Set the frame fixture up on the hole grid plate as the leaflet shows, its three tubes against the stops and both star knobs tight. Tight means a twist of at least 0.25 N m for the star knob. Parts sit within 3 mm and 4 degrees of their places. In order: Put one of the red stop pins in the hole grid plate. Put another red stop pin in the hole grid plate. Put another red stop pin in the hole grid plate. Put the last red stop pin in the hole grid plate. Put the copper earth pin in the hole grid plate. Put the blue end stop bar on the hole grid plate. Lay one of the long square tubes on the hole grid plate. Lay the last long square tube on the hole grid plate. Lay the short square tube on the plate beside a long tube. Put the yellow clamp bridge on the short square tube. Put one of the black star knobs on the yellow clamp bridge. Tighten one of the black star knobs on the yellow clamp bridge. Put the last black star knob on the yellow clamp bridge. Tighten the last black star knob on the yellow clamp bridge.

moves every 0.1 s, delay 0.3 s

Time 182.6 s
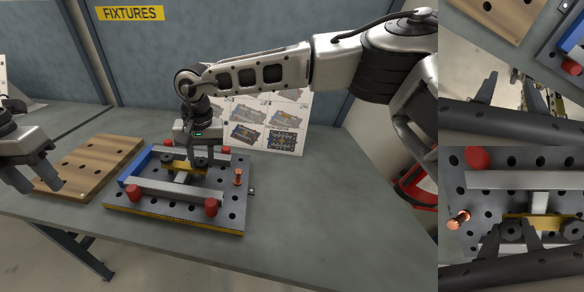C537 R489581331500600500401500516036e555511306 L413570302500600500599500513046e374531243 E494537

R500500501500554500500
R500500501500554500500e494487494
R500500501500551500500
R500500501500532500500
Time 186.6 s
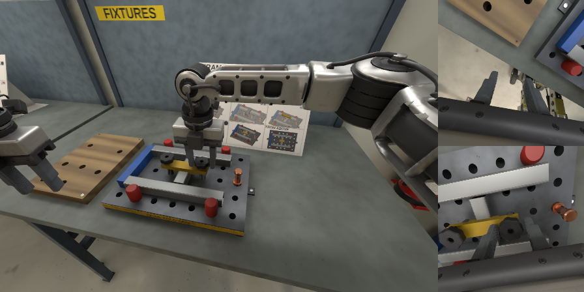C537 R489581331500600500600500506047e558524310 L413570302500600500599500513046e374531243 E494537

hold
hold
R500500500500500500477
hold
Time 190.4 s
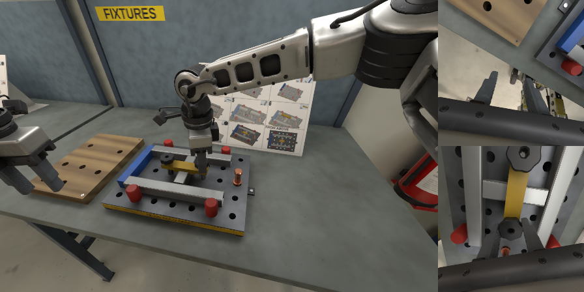C537 R489581331500600500497500600036e552504304 L413570302500600500599500513046e374531243 E494537

R500500501500499500511
hold
hold
hold
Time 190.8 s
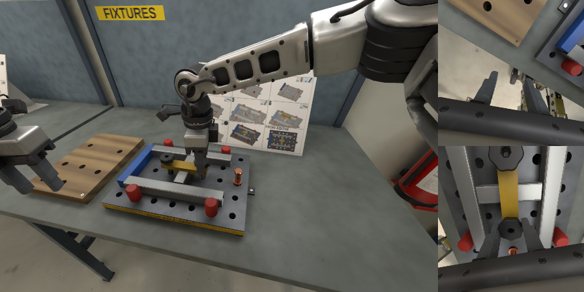C537 R489581331500600500502500600036e552504304 L413570302500600500599500513046e374531243 E494537

R500500500500497500500
R500500500500481500500
R500500500500465500500
R501500500500457500500
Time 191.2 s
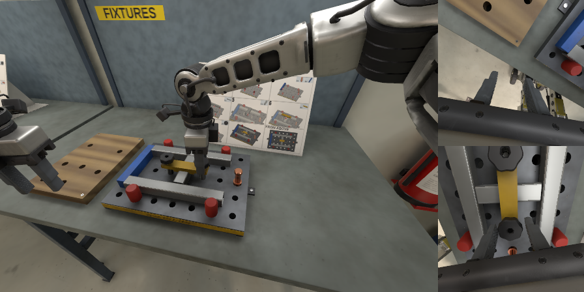C537 R489581331500600500501500600047e552504304 L413570302500600500599500513046e374531243 E494537

R501500499500456500500
R500500499500456500500
R500501500500456500500
R500500500500456500500
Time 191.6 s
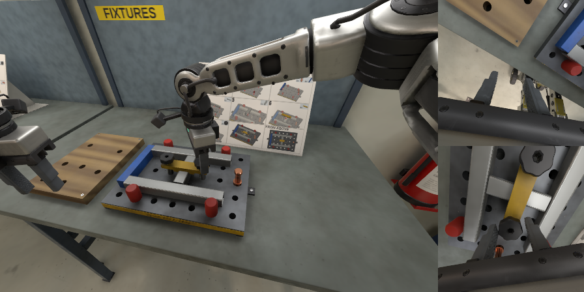C537 R489581331500600500451500587047e554508305 L413570302500600500599500513046e374531243 E494537

R501500500500459500500
R500500500500475500500
R500500500500491500500
hold
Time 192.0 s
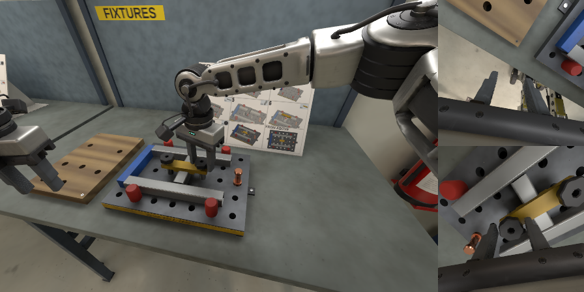C537 R489581331500600500408500538047e556511307 L413570302500600500599500513046e374531243 E494537

R500500500500500500477
hold
hold
hold
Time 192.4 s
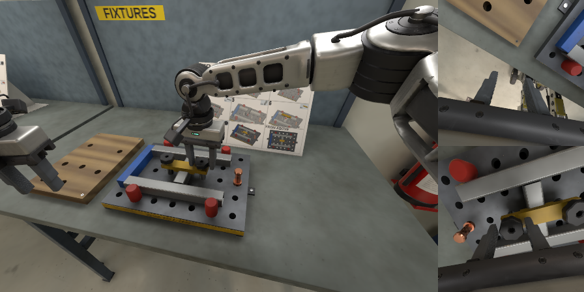C537 R489581331500600500403500524037e556512307 L413570302500600500599500513046e374531243 E494537

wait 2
R501500499500521500500
R501500499500541500500
R500500499500548500500
R500500499500548500500e495489496
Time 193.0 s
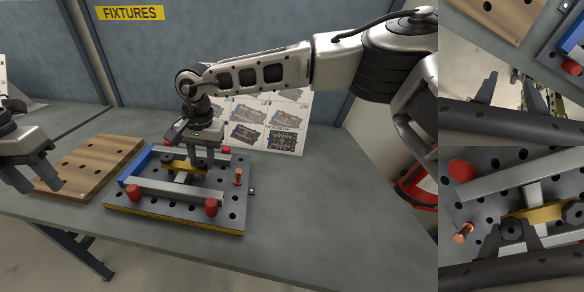C537 R489581331500600500404500528036e556511306 L413570302500600500599500513046e374531243 E494537

R500500499500548500500
R500500499500545500500
R500500499500529500500
hold
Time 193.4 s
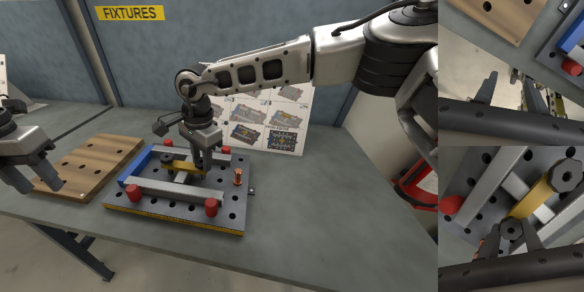C537 R489581331500600500445500583036e554507305 L413570302500600500599500513046e374531243 E494537

hold
R500500499500502500500
hold
R500500499500502500524
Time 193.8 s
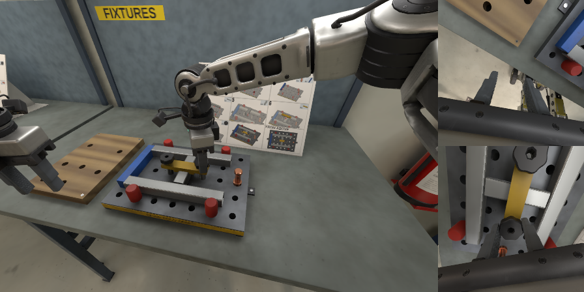C537 R489581331500600500475500597036e553506304 L413570302500600500599500513046e374531243 E494537

hold
hold
hold
R500499501
R500492500
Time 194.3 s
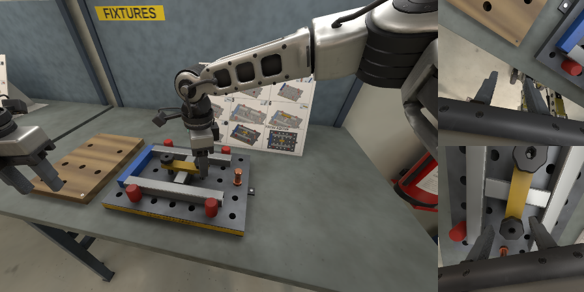C537 R489581331500600500477500597060e553506304 L413570302500600500599500513046e374531243 E494537

R501483500
R505469499
R512459498
R523458495
R532462493
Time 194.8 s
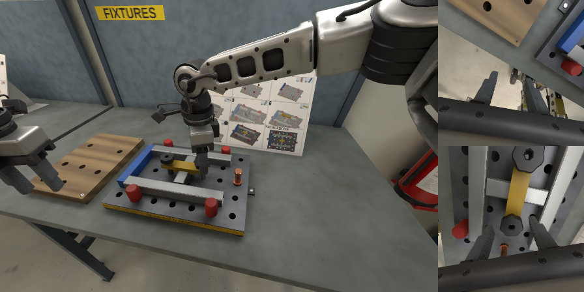C537 R490576331500600500477500597060e555502303 L413570302500600500599500513046e374531243 E494537

R534468493
R529474494
R520482495
R513489497
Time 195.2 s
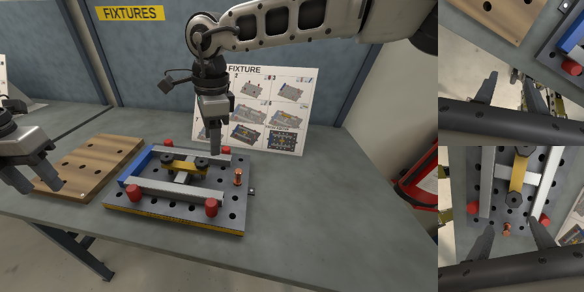C537 R501559329499600501477499597060e568495297 L413570302500600500599500513046e374531243 E494537

R506495499
hold
hold
hold
